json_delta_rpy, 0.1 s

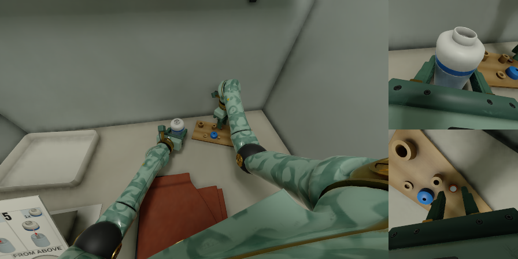R 523 -355 44, 0 0 -100, 40 -92 0, 33. L 579 -140 41, 70 -65 -30, -68 -74 0, 63. Base. Camera 126 -30 600, 58 -25 -77, -39 -92 0

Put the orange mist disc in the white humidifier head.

{"right": {"position": {"x": 0.2, "y": -0.1, "z": -5.9}}, "left": {"grip": 0.48}}
